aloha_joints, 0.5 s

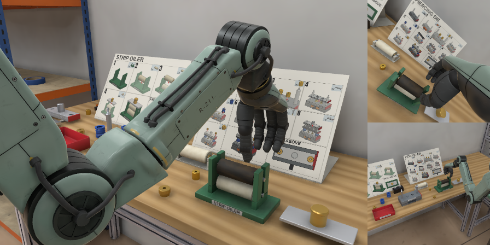R joints 17 17 107 10 -88 -14, 645 -122 149, 0 0 -100, 100 -1 0, 49, tips 20 22 148, 27 90 150, 5 90 150, -16 91 146. Torso joints 741. Base. Camera 45 -358 428, 77 55 -33, 57 -82 -1
[0.305, 0.303, 1.860, 0.171, -1.534, -0.242, 0.43, 0.020, 0.022, 0.148, 0.027, 0.090, 0.150, 0.005, 0.090, 0.150, -0.016, 0.091, 0.146, 0.741, 0.000, 0.000, 0.000]

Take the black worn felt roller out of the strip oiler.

[0.216, 0.281, 1.875, 0.127, -1.523, -0.173, 0.43, 0.020, 0.021, 0.149, 0.027, 0.091, 0.150, 0.005, 0.091, 0.150, -0.016, 0.090, 0.146, 0.741, 0.000, 0.000, 0.000]
